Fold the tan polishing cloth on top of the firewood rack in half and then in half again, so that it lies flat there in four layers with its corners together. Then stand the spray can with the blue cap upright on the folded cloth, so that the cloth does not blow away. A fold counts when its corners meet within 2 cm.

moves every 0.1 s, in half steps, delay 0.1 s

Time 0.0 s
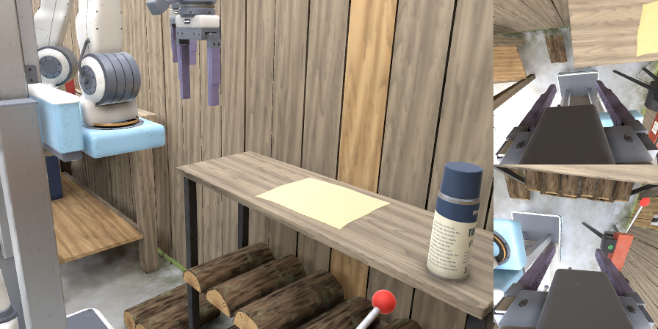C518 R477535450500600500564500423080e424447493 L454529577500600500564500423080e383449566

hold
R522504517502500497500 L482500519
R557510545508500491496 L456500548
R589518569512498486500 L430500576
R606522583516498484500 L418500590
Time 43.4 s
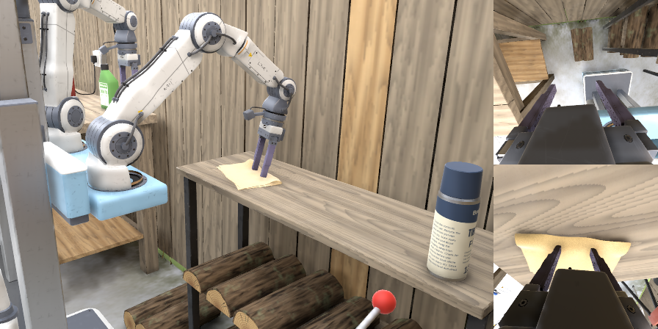C518 R509606556476597491534500406058e473506526 L397564639500600500564500423080e370483574

hold
R500508500500500500491
hold
hold
R498508499500500500503
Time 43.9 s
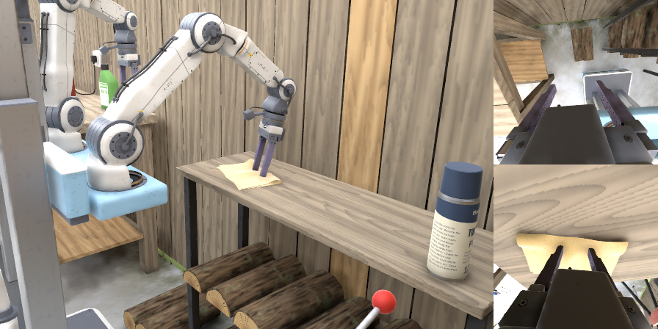C518 R509606556476597492534500406049e473506526 L397564639500600500564500423080e370483574

R498508499500500500496
hold
hold
hold
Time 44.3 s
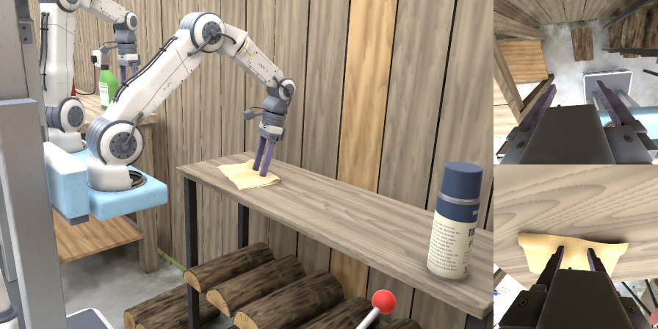C518 R509606556477597492534500406046e472506526 L397564639500600500564500423080e370483574

R500508500500500500492
hold
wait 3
R500500500
R500500500500500500503
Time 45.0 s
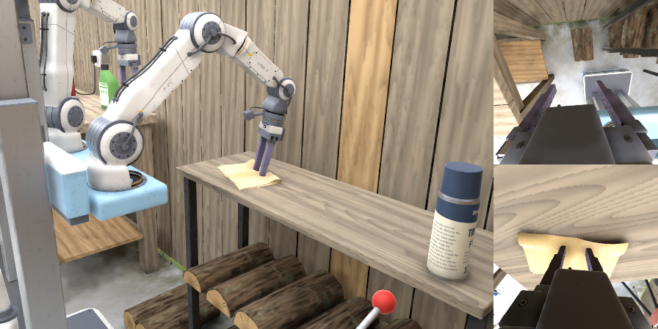C518 R509606556477597492534500406039e472506526 L397564639500600500564500423080e370483574

hold
hold
hold
R500488500
R500476500500500500508
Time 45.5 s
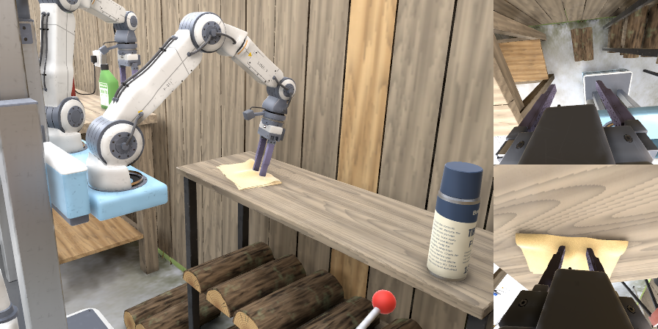C518 R509605556477597492534500406042e472506526 L397564640500600500564500423080e370483574

R500470500
R502476501501500498520
R506488502504500491500
R512498503505500482500
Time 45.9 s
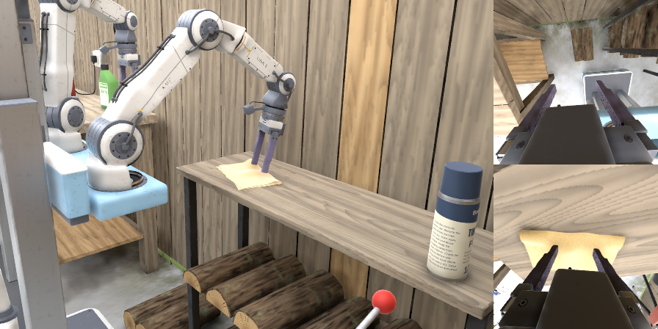C518 R509601557477597492534500406070e471505525 L397564640500600500564500423080e370483574

R511500502505498482500
R508502503
R503506502
R502512501501500498500
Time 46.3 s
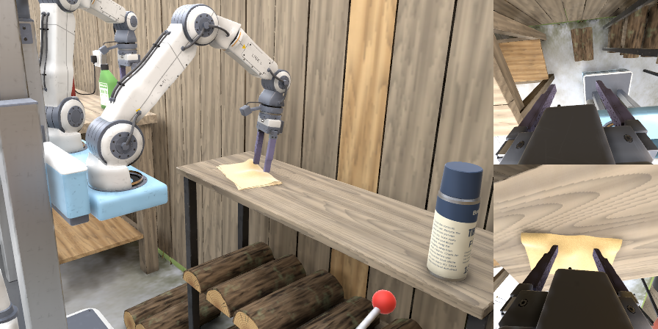C518 R511601557486599494535500406070e468502524 L397564639500600500564500423080e370483574

R500516500
R500518500
R500518500
R500518500
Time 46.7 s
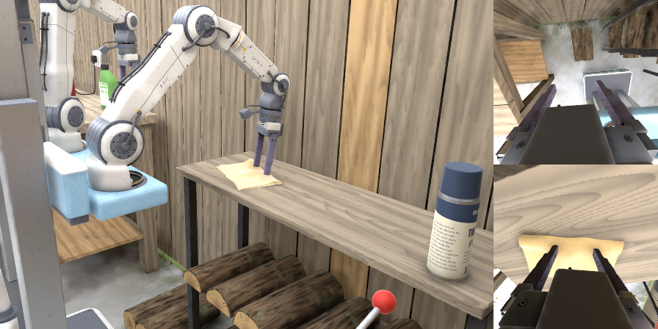C518 R511604557486599495535500406070e469503524 L397564640500600500564500423080e370483574

R500518500
R498516499
R498512499
hold
hold
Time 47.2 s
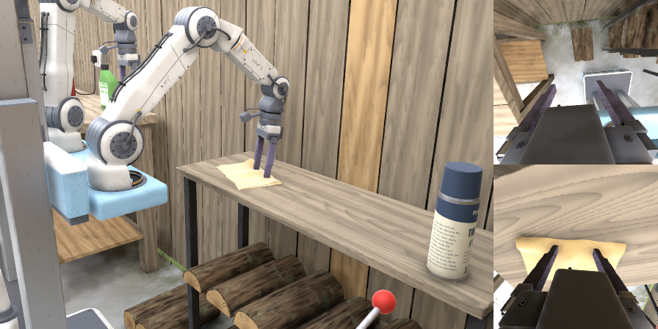C518 R511606557487599495535500406070e469503524 L397564639500600500564500423080e370483574

hold
R498512499499500502490
R498512499499500502490
R498512499499500502490
R498512499500500500490
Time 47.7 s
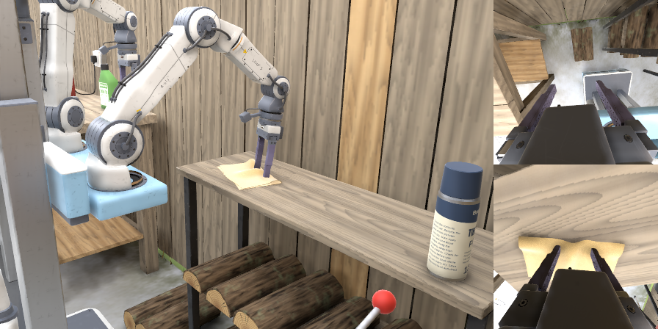C518 R511606557486599495534500406055e470503525 L397564639500600500564500423080e370483574

R498512499500500500490
hold
R498512499499500502497
hold
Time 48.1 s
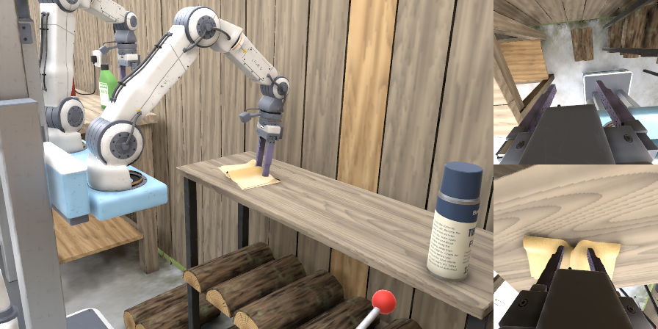C518 R511606557487599495534500406043e469503524 L397564639500600500564500423080e370483574

hold
hold
hold
R500500500500500500500
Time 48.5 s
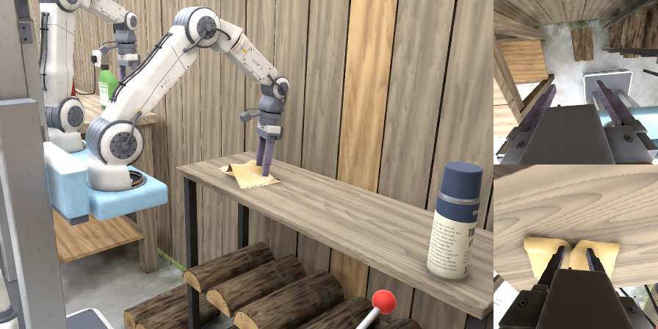C518 R511606557487599495534500406043e470503525 L397564639500600500564500423080e370483574

hold
hold
R500502500500500500503
hold
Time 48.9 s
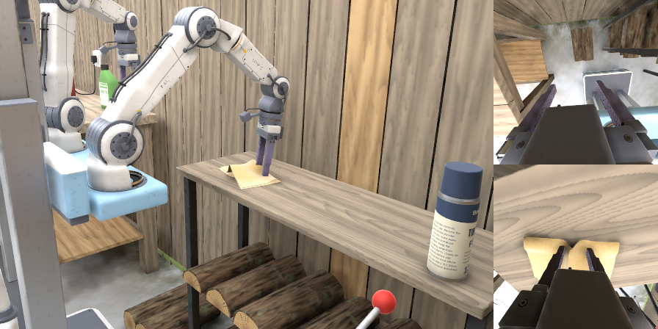C518 R511606557487599495534500406044e469503524 L397564639500600500564500423080e370483574

R500502500500500500497
hold
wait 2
R498504499500498500500
R498508499501496503500
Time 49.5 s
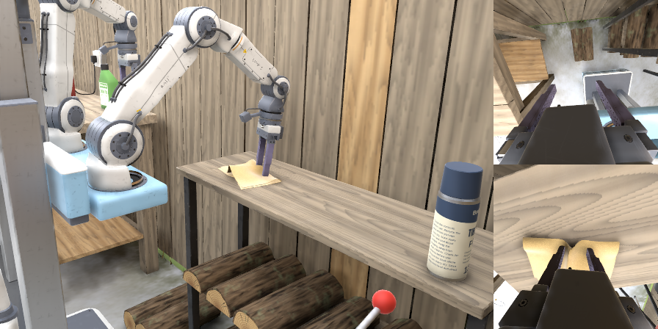C518 R511606557487599495534499406043e469503524 L397564639500600500564500423080e370483574

hold
hold
R498508499500498500490
R498508499500498500490
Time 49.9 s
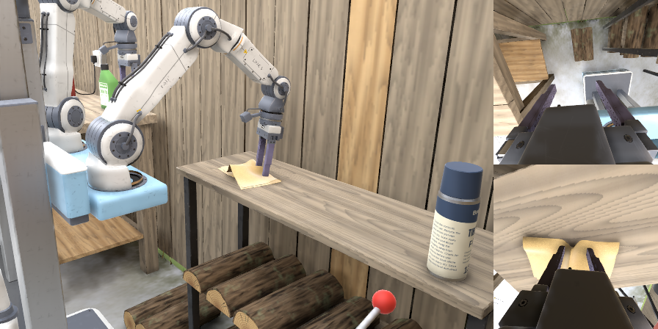C518 R511606557486599495536500407035e470503525 L397564639500600500564500423080e370483574

R497508501500498500490
R497508501500500500490
R497508501502500501490
hold
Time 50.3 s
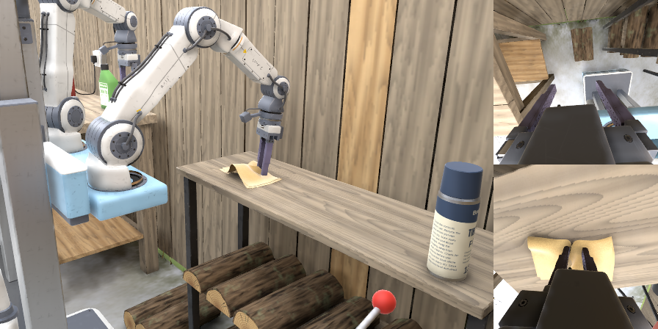C518 R511606557487599494536500407017e469503525 L397564639500600500564500423080e370483574

hold
R498508499499500502500
hold
hold
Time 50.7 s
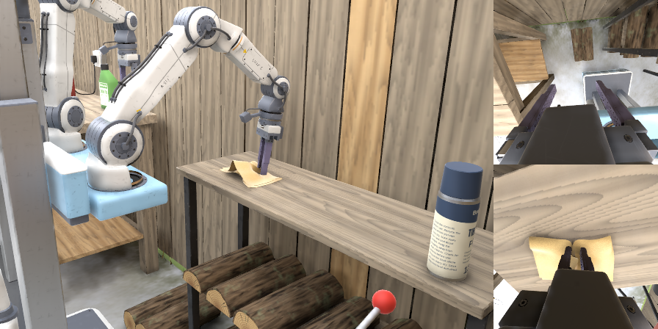C518 R511606557487599495536500407017e469503524 L397564639500600500564500423080e370483574

hold
R497508501500500500531
hold
hold
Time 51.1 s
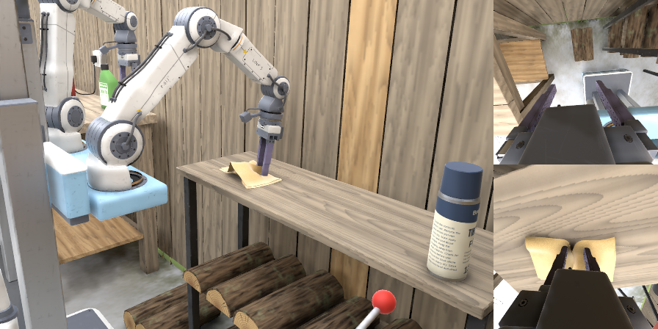C518 R511606557487599494536500407047e469503525 L397564639500600500564500423080e370483574

R498508499
hold
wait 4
R498488499
R497472498500500500504
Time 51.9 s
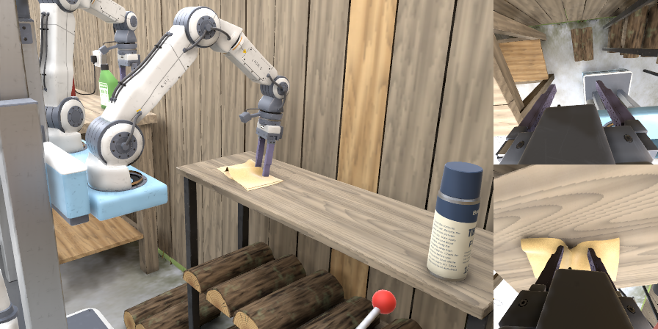C518 R511606557487599495536500407047e469503525 L397564639500600500564500423080e370483574

R484464492503498495500
R470466484507498486504
R458476479509496479500
R457480478508496477500
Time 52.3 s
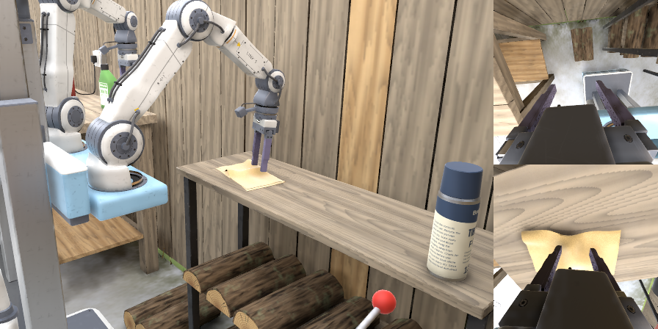C518 R508601556491600497537500407055e465499522 L397564640500600500564500423080e370483574

R468488483506498484500
hold
hold
hold
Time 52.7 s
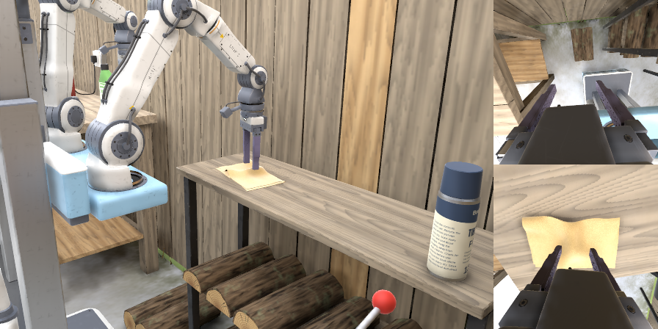C518 R503599553500600500538500408055e456492517 L397564640500600500564500423080e370483574

R500500500500500500500
R500500500
R500508500500498500500
R501520498500494500500
R501530498500492500500
R501530498
R500524500
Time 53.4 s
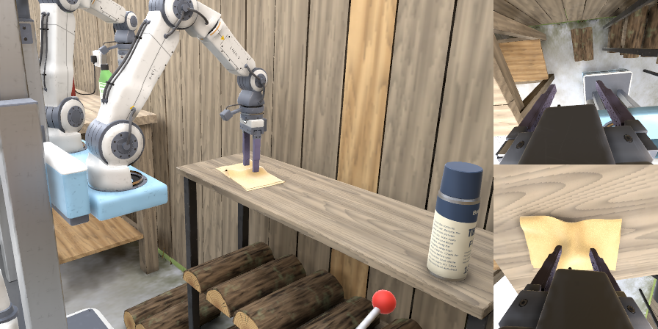C518 R503602553500600500541500409055e458494518 L397564639500600500564500423080e370483574

R500520500
R500520500
R500520500
R500518500
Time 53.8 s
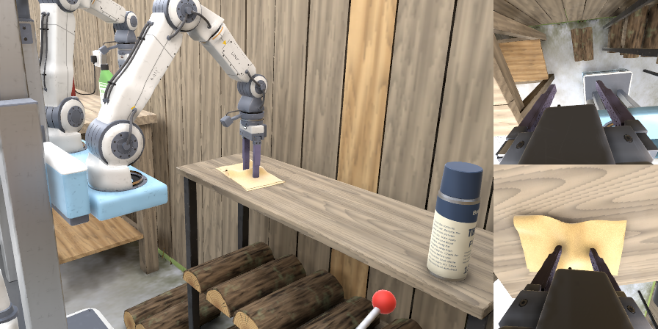C518 R503605553500600500541500409055e459494519 L397564639500600500564500423080e370483574

hold
hold
hold
R500512500500500500490
R500512500500500500490
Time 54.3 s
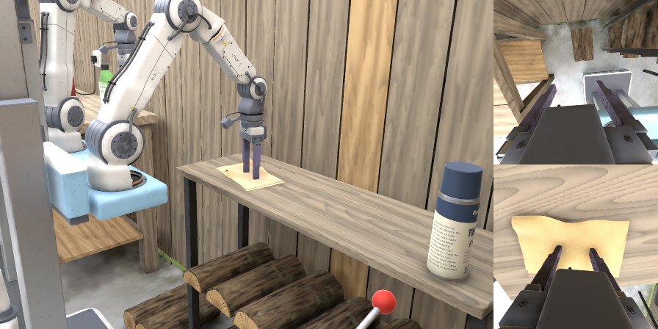C518 R503606553500600500541500409055e459495519 L397564639500600500564500423080e370483574

R498512499500500500490
R498512499500500500490
R498512499499500502490
hold
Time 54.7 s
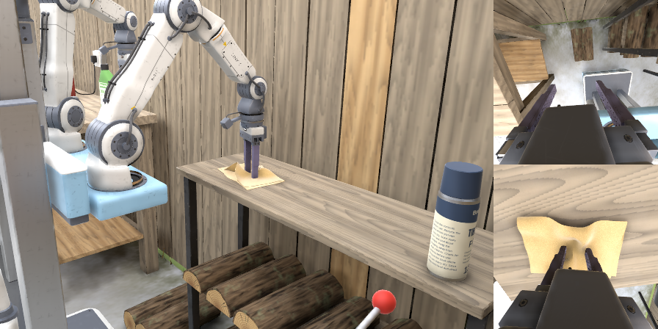C518 R504606553501600500541500409037e459495519 L397564639500600500564500423080e370483574

R498512499499500502497
hold
hold
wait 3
R498512496500500500514
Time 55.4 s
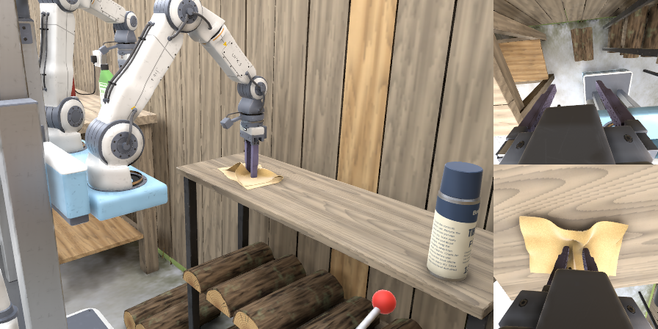C518 R504606553500600500541500409026e459495519 L397564639500600500564500423080e370483574

hold
hold
hold
R497512498499500502514
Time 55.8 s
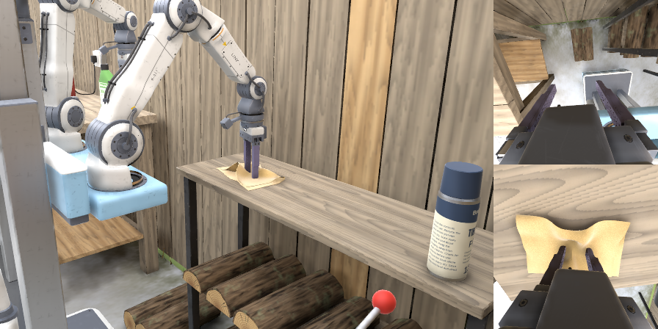C518 R504606553501600501541500409040e459495519 L397564639500600500564500423080e370483574

hold
hold
hold
R498512499499500502513
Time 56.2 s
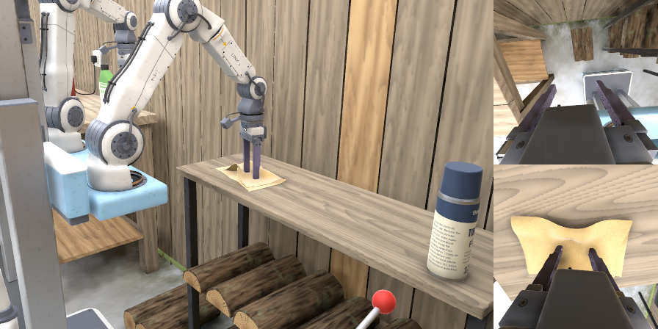C518 R504606553501600500541500409053e459495519 L397564639500600500564500423080e370483574

hold
hold
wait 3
R498494499
R501478498
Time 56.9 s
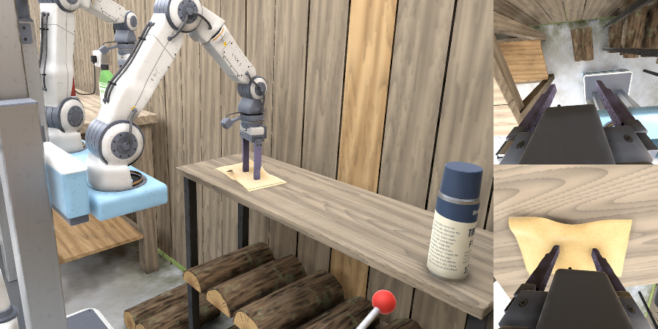C518 R504606553500600500541500409065e459495519 L397564639500600500564500423080e370483574

R512464503500496500500
R527458511500492500500
R537460517500490500500
R538464518500490500500
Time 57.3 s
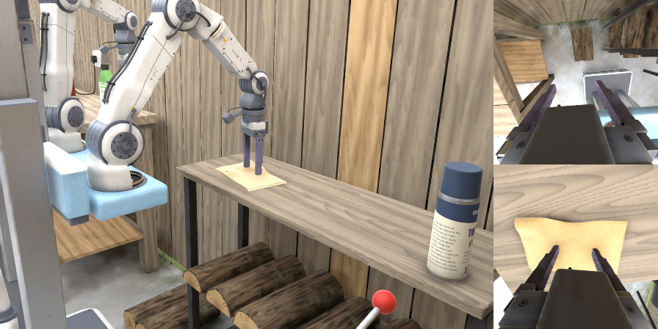C518 R506601554500600500544500410066e459494518 L397564640500600500564500423080e370483574

R527474513
hold
hold
hold
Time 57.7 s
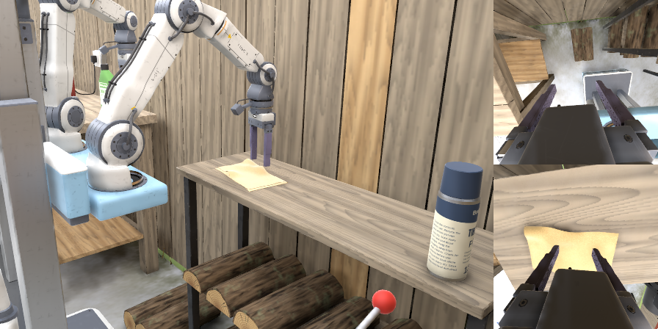C518 R510597556500600500547500412066e460495519 L397564640500600500564500423080e370483574

R502520523500512500496 L478496512
R501536542500522500500 L456490523
R501542542500522500500 L436486534
R499534526 L431484535
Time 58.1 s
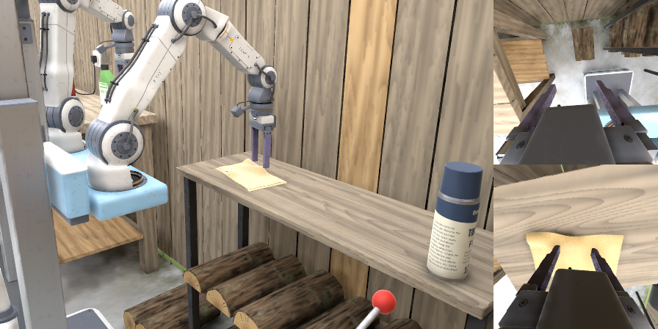C518 R510601561500600500539500408062e462498522 L392562642500600500564500423080e369483574

R500524507 L430484537
R499522502 L430484537
R500520500 L430484537
R500518500 L430486537
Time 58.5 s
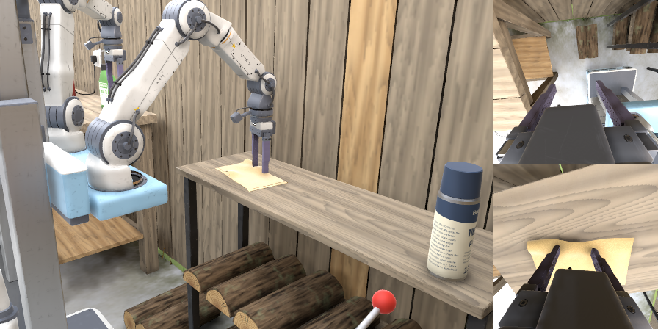C518 R510605562500600500537500407062e464499524 L380560649500600500564499423080e368483577

R500514500 L430486537
R500508500500500500508 L433486535
L452490525
hold
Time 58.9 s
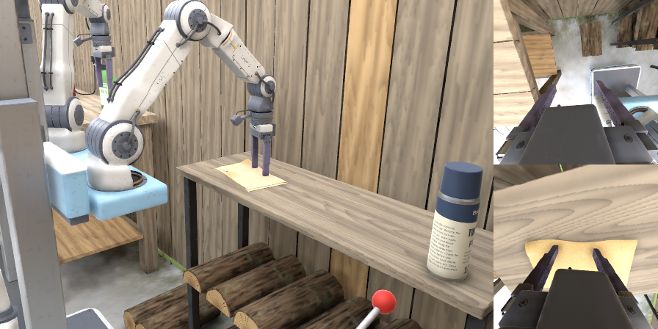C518 R510606562500600500537500407069e464499524 L369557654500600500564499423080e366484582

hold
hold
R494506508500498500500
R489506517500494500500
R483506529500490500500
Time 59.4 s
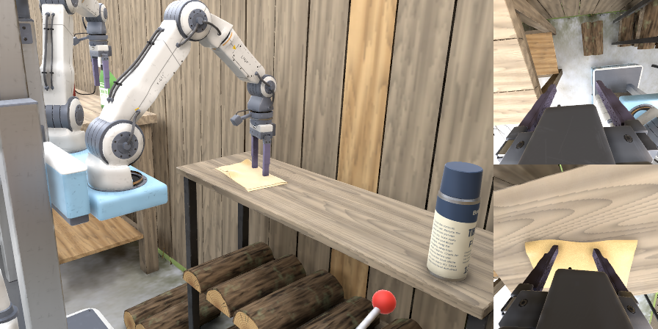C518 R510606562500600500537500407069e464500524 L368557655500600500564500423080e366484582

R478506536500488500500
R475506541500486500500
R472506546500486500500
R469506549499484502500
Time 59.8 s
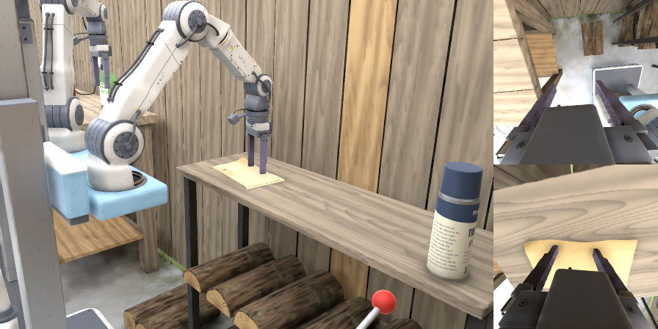C518 R507606567500600500543500410069e463500527 L368557655500600500564500423080e366484582

R468506551499484502500
R468506551499482502500
R468506551500482500500
R468506551500482500500
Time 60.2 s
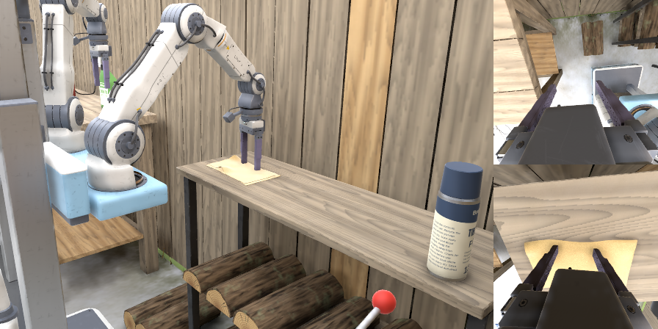C518 R503606575500600500551500414069e461501531 L368557655500600500564500423080e366484582

R469506549500484500500
R471506548500486500500
R474506543500486500500
R477506538500488500500
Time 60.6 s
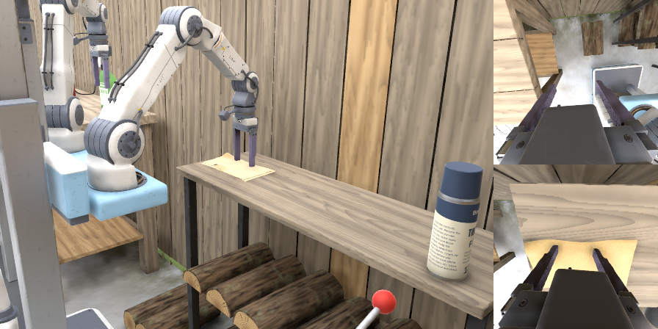C518 R498606584500600500559500419069e459503536 L368557655500600500564500423080e366484582

R481506533500490500500
R486506522
R492506512500496500500
hold
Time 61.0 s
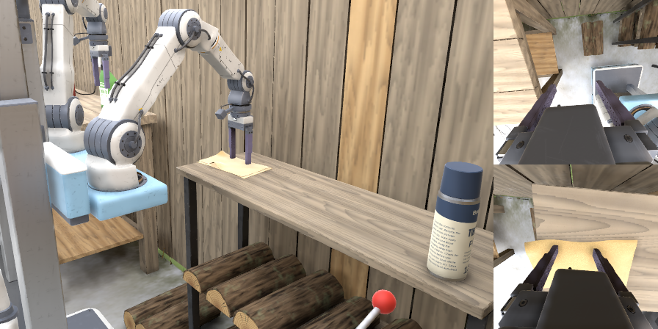C518 R495606589500600500563500422069e458504538 L368557655500600500564500423080e366484582

hold
hold
R496506502499504502500
R496506502499508502500
R495506504500512500500
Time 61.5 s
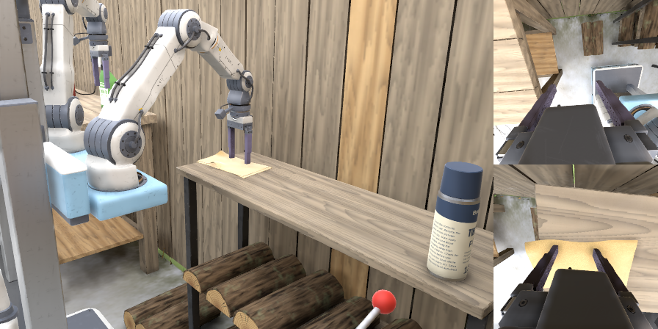C518 R495606589500600500563500423070e458504538 L368557655500600500564500423080e366484582

R495506504500514500500
R495506504500516500500
R495506504500516500500
hold
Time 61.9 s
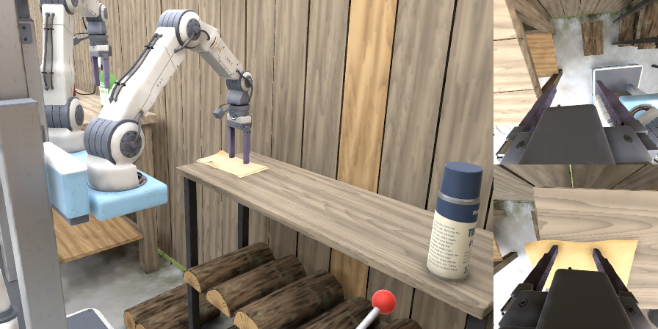C518 R494606590500600500558500418070e457505538 L368557655500600500564500423080e366484582

hold
hold
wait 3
R498486499
R497466501497500501500
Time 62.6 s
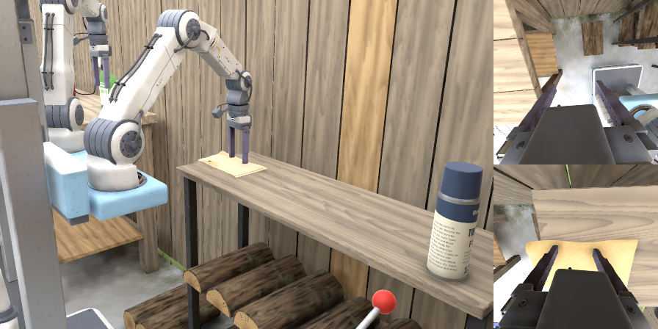C518 R494606590500600500554500416070e457505539 L368557655500600500564500423080e366484582

R493446503491498492500
R487438506482496483500
R478442507475492473500
R470452509470492470497
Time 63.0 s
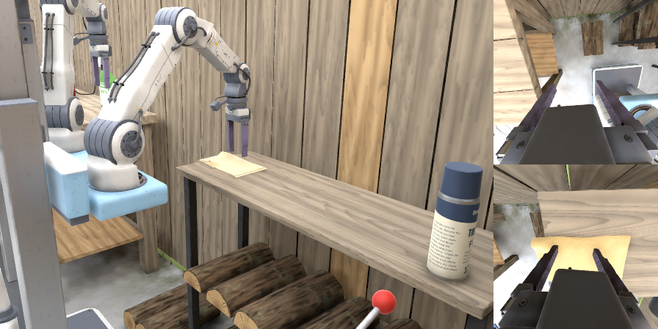C518 R492598591505600495555492417070e453502539 L368557655500600500564500423080e366484582

R463460512467492466500
R457466514467492466497
R453472517467490466500
R449478519467490466497
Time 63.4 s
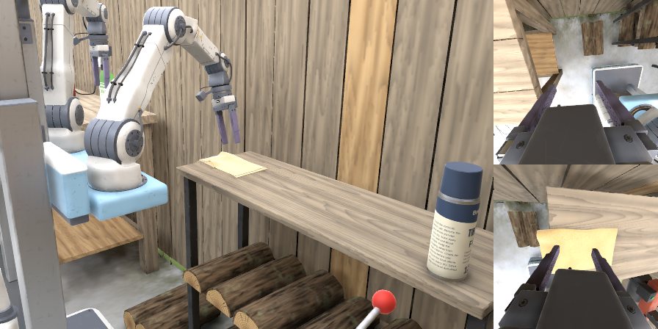C518 R487592592522595479555471422064e446503543 L368557655500600500564500423080e366484582

R445484518467490466500
R442490519467492466500
R442496519469492467500
R442502519469492467495
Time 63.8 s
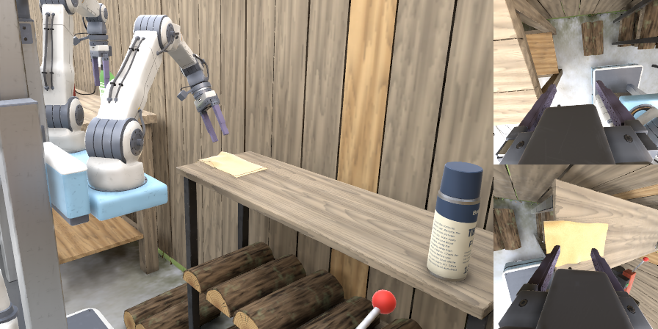C518 R478589595541584464551447433061e438508551 L368557655500600500564500423080e366484582

R445510518468490469500
R447516518466490468500
R453524517466490468500
R458532513469492467500
